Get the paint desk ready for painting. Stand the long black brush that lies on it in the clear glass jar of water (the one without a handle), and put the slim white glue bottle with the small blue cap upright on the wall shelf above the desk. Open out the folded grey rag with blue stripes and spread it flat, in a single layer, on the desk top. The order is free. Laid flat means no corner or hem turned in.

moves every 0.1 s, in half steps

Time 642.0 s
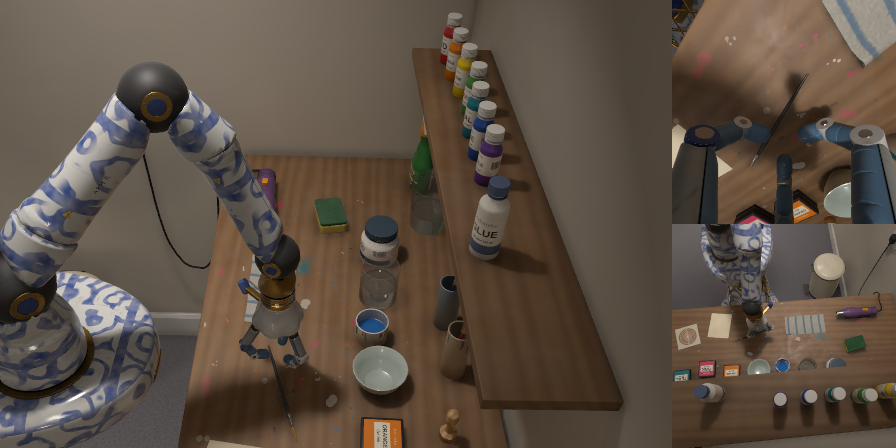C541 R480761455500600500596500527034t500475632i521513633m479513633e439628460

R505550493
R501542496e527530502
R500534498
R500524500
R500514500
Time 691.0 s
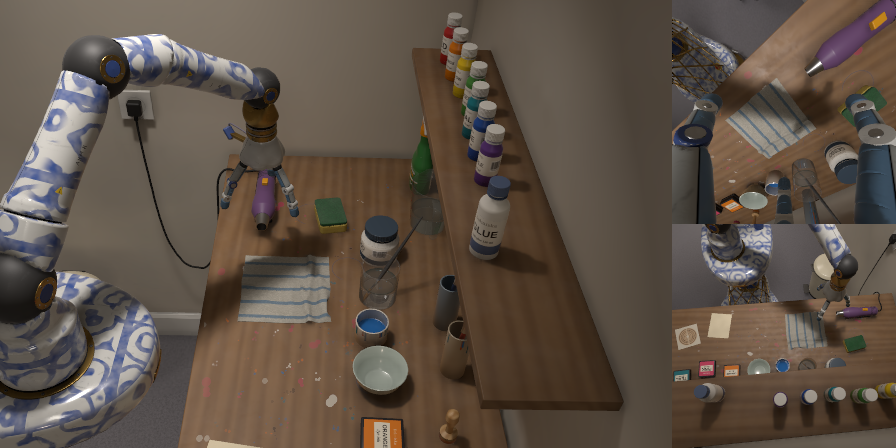C541 R468727535500600500593500538142t500417647i571541647m429541647e412631486

hold
hold
hold
R501510494500496500500
R501520487500488498500
R503538475499478496500
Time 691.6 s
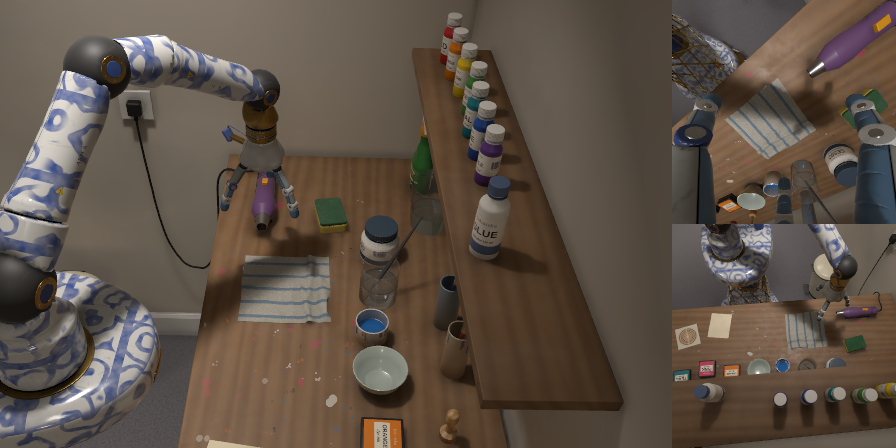C541 R468728534500600500592500540142t500417647i571541647m429541647e412631486

R503552467499472496500
R506560460499466494500
R506564460499464494500
R505564458497464495500
R503566458497464495500
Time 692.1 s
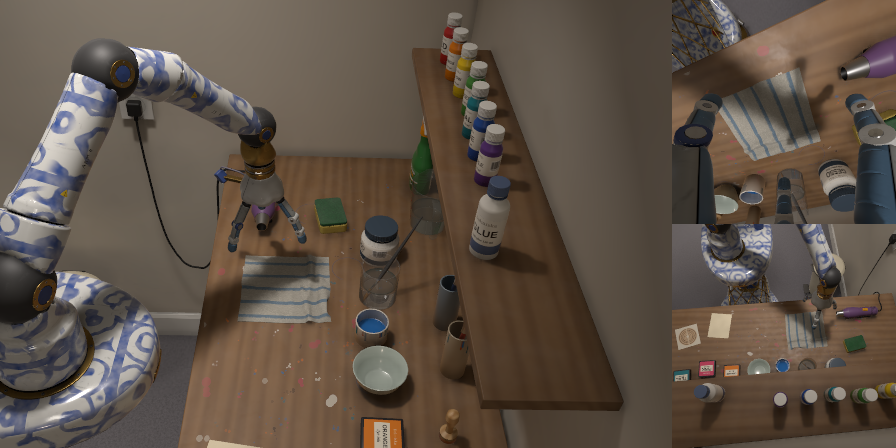C541 R470743525505600500577497564142t500417647i571541647m429541647e416632485

R503566458499464494500
R505564458499464494500
R504560462499468494500
R504556471499474496500
R501550484500486498500
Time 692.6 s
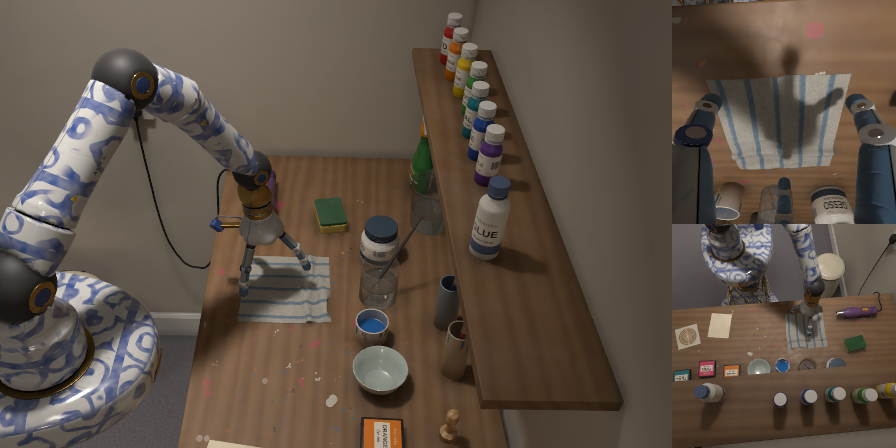C541 R471761514510599500552495585142t500417647i571541647m429541647e422636485

R500542492500494498500
R500530498
R500518498
R500508500
R500502500
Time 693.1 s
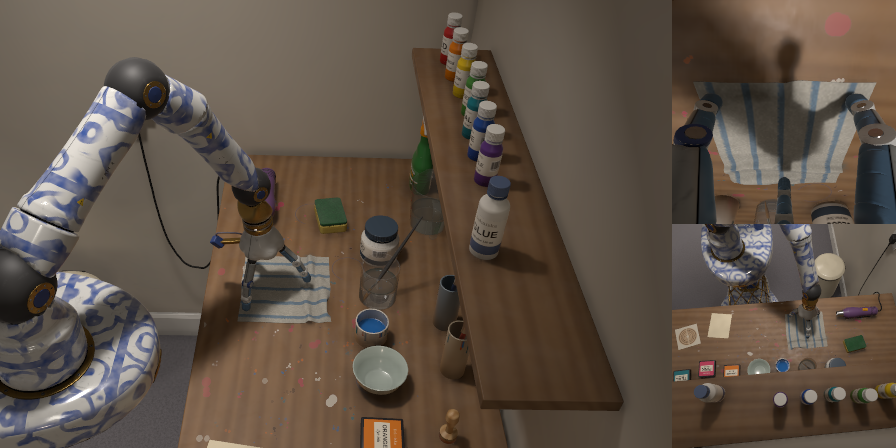C541 R471769513511599500549495587142t500417647i571541647m429541647e425640487

hold
hold
R500502500
R500506500
R500510500
R500512498
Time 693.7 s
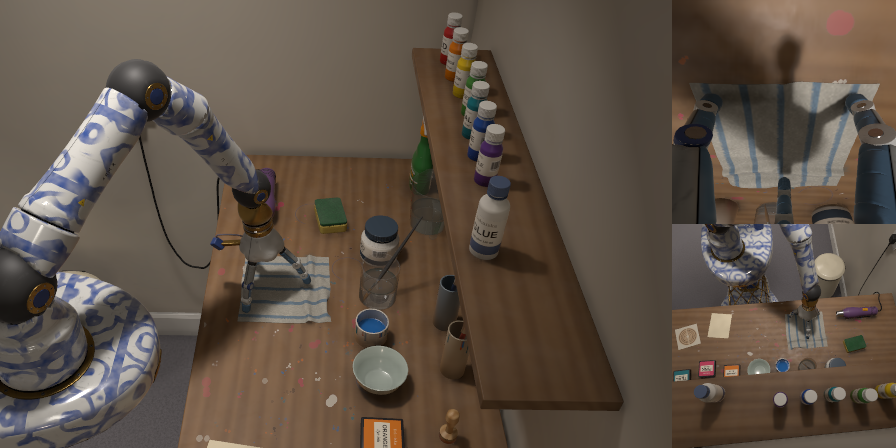C541 R471770513511599500549495587142t500417647i571541647m429541647e425641487

R500512500
R500510500
R500498500
Rt500501500
R500500500
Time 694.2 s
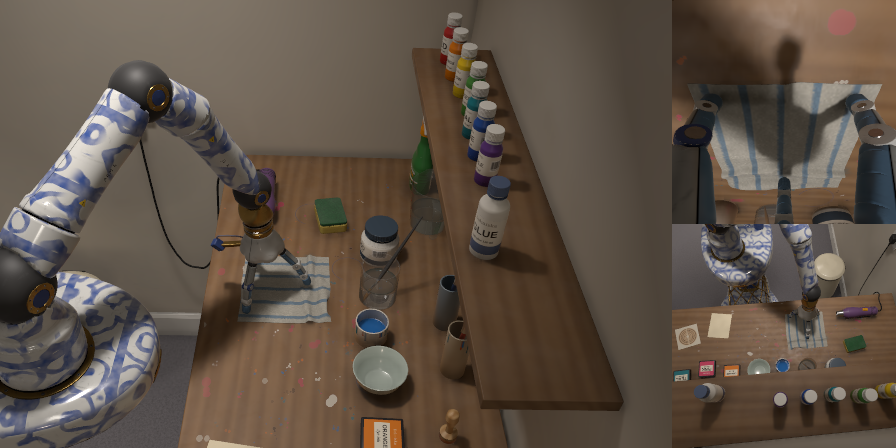C541 R471771513510599500549495587142t500417647i571541647m429541647e426642487

hold
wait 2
R498500500
R496500501i499499500
R490500500
R484502499
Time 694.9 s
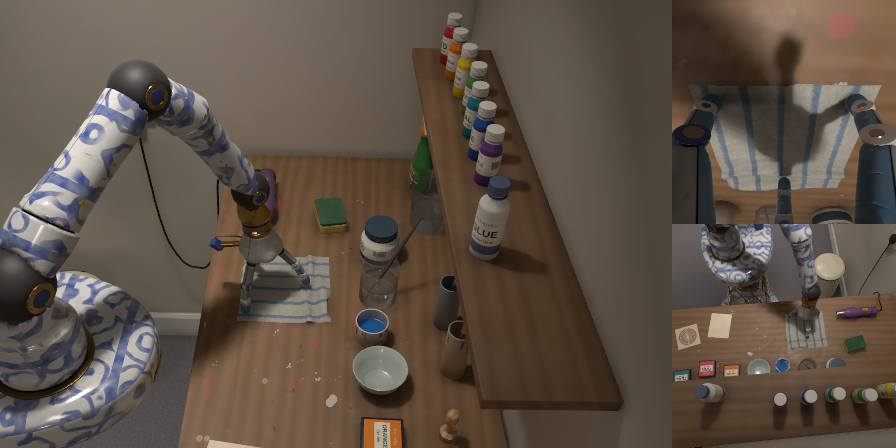C541 R471771513511599500550494587142t500418647i571541647m429541647e425641487

R479502498
R479502498
R480502500
R480504500
R482504500
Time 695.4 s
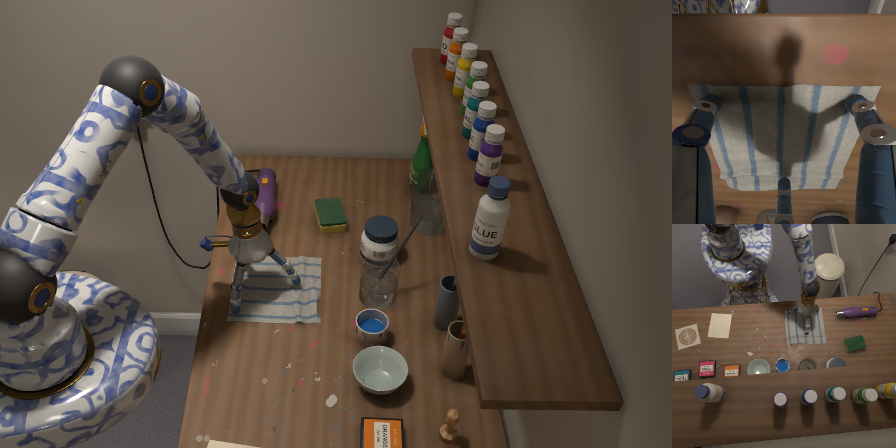C541 R465771513511599500549494587142t500418647i570541646m429541647e423640488

R487502499i501499501
R492502500
hold
hold
Rt500501500i499498501
hold
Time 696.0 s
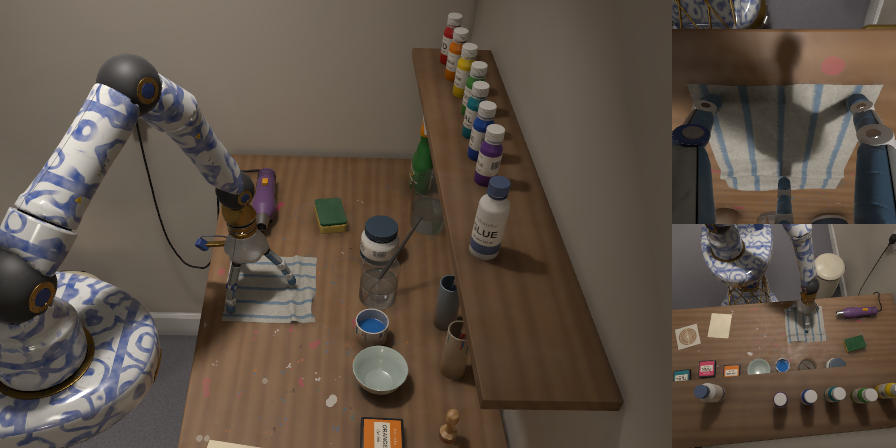C541 R463771513511599500549494587142t500418647i572542647m429541647e422639488

R500496500500500500500i499497501
R500488500i499497500
R502474500i499498500
R503458497498502500500i500501499
R507448496498508500500
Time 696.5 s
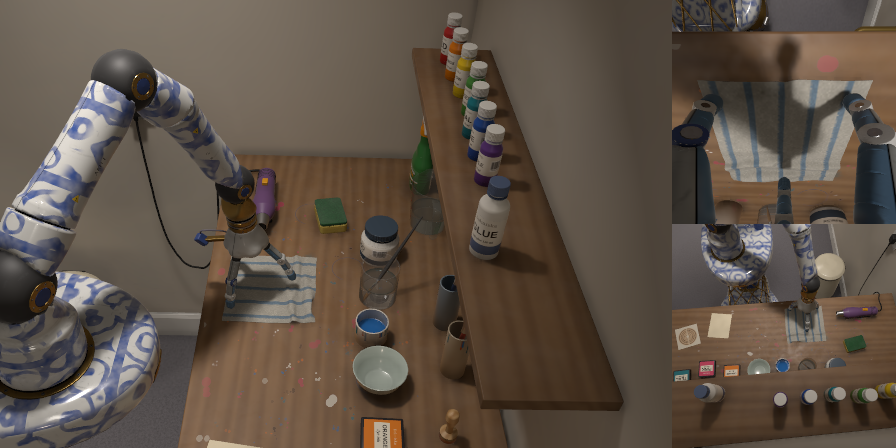C541 R463766513510599500550494586142t500419647i570539647m429541647e420636486

R513450495500518502500t500499500
R521454493501526504500
R529460492501532504500
R529462492501536506500
R528462490501538506500
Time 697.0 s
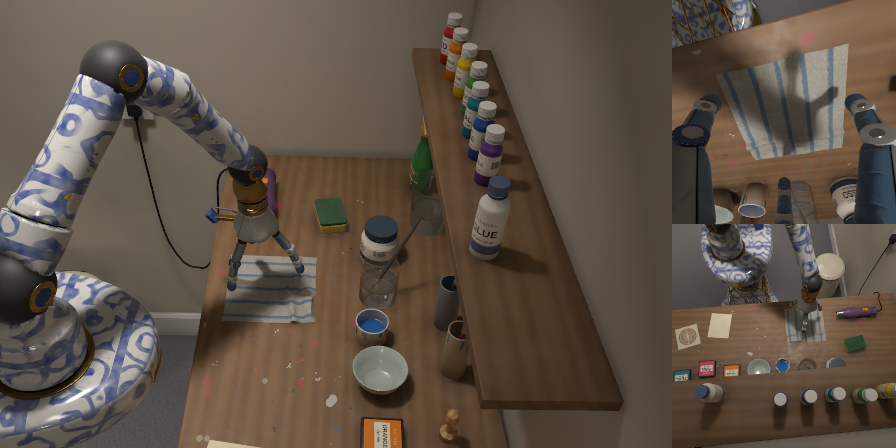C541 R469754511507600499569496572142t500418647i571541647m429541647e419631482

R530462489501538506500
R530464489501536504500
R530464489501536506500
R530464489501538506500
R530470489501538504500
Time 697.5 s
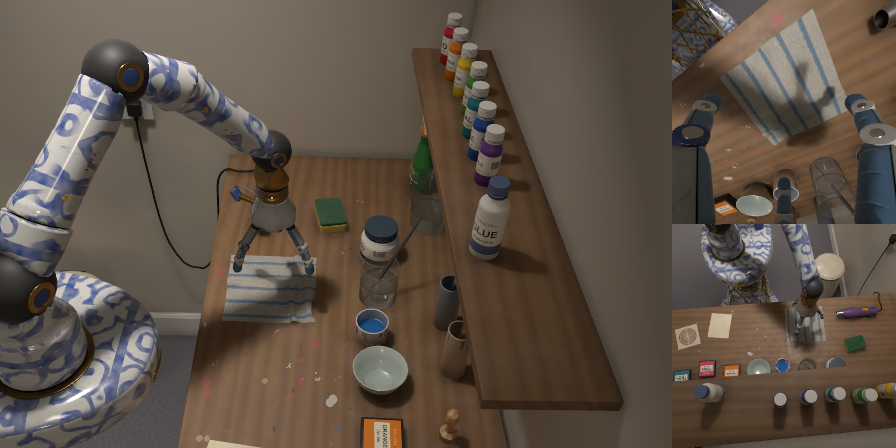C541 R476745509502600499588499548142t500418647i571541647m429541647e421629479

R530478489500536502500
R530486489500536502500
R532496487500538500500
R532500489500538500500e508516510
R530500489500538500500
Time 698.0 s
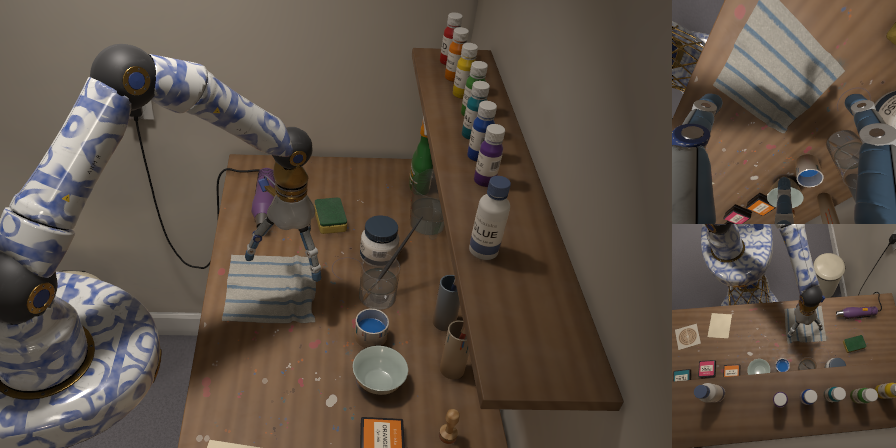C541 R485741505500600499599500512142t500418647i571541647m429541647e424632480

R530500489500538500500
R530502487500538498500
R532502487500536498500
R530500489500536500500
R532500489500536500500
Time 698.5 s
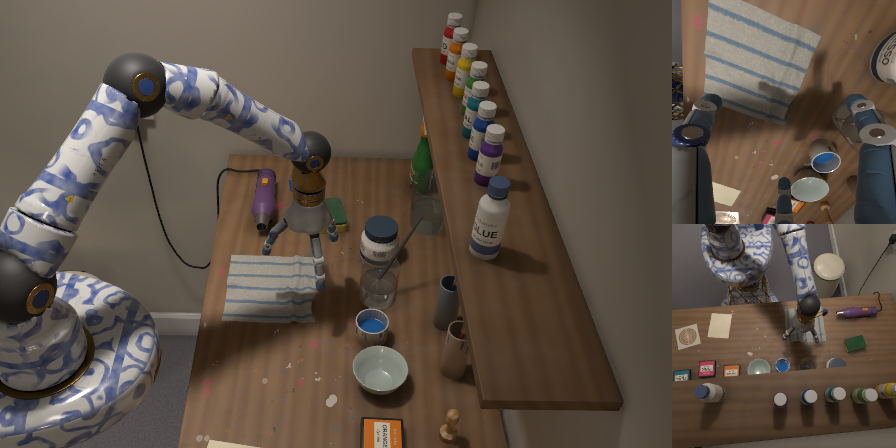C541 R493741503499600499598500478142t500418647i571541647m429541647e427636482

R532500489502538498500
R530500489500538498500
R530502487500536500500
R530502489500536500500
R530502487500538500500
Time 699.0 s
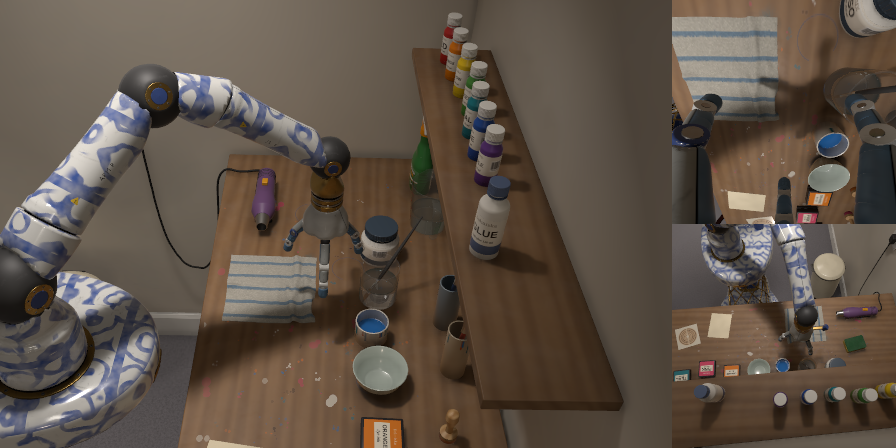C541 R501742500499600499585500447142t500418647i571541647m429541647e432641482

R530500489500536498500
R530500489500534498500
R525500491500530500500
R515500493502520500500
R509500496502510498500
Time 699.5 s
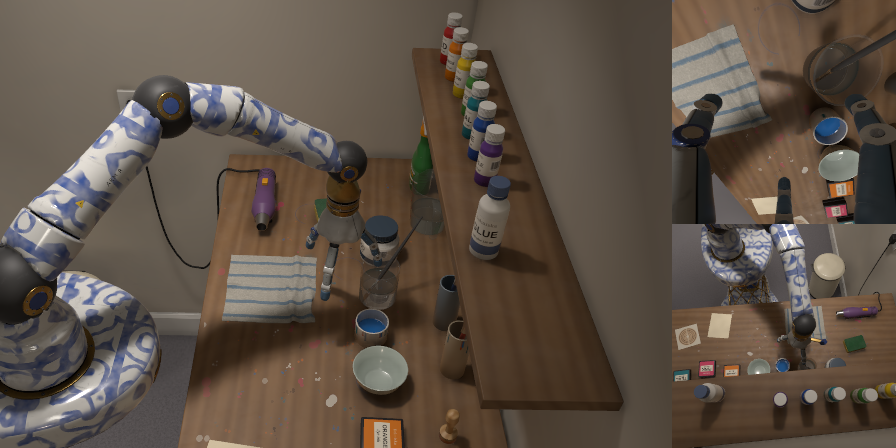C541 R508742497499600500566500425142t500418647i571541647m429541647e436645482

R503498497500504498500
R502500500500502500500
hold
R500500500
hold
hold
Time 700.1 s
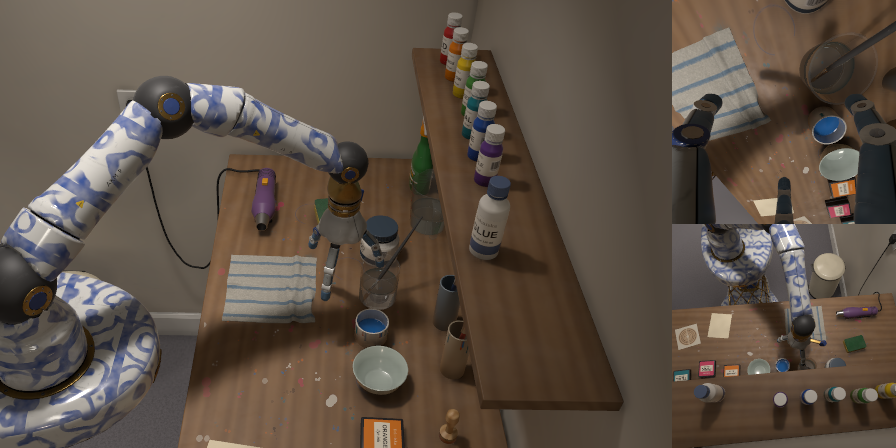C541 R508742497500600500565500424142t500418647i571541647m429541647e436645482

R494502501500494500500t500506500i495497500m505497500e493502508
R488504503500488500500t500512500i490495500m510494500
R480510504500480500500t500512500i490494500
R474514503500472500500t500510500i490495500m508495499
R468516505500466500500t500507500i490494500m508495499
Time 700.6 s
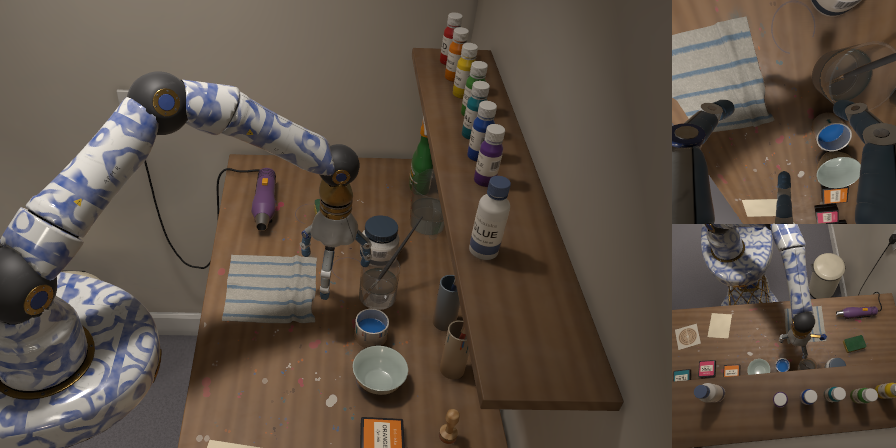C541 R504744498500600500577500436120t500432647i558534647m441534647e434644483

R465516508500464500500t500505500i490494500m509495500
R467516507500464500500t500505500i490494500m510494500
R467516507500464500500t500506500i490494500m510494500
R466518505500464500500t500507500i491495500m510494500
R464518506500464500500t500508500i496498500m504498500
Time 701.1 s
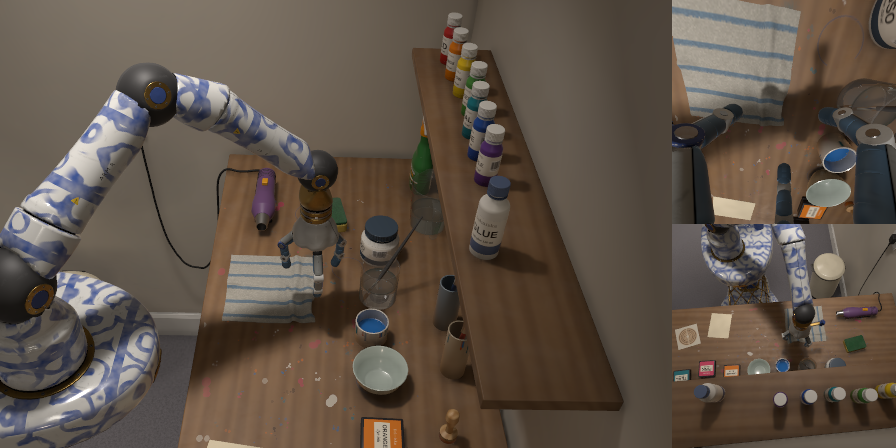C541 R495749500500600500593500464092t500441647i544525647m455526647e430640483

R466518505500464500500t500508500i496498500m504498500
R469522507500466500500t500509500i498499500m503498500
R477532505500468502500t500498500i497498500
R484540503500472502500t500505499i488493498m512493498
R492548500500478500500t500503500i499500500m501499500
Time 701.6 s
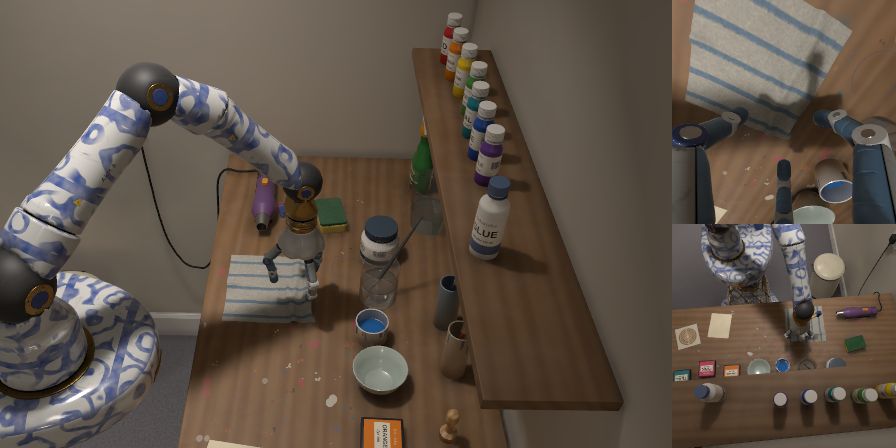C541 R489757501500600500600500492076t500449647i537521646m462522646e430640483

R496550499500482500500t500508499i493496499m507496499
R500540500500488500500t500502500i506503501m495503501
R502526500500492500500
R500510500
hold
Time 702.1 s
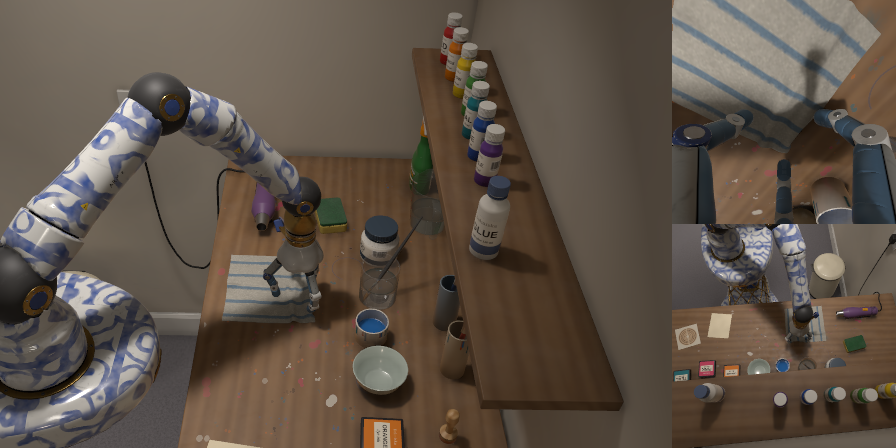C541 R488765501500600500600500501079t500452647i541523647m459524647e434645484

R500500500
R500500500
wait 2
R500504500
R502510498
R502516498
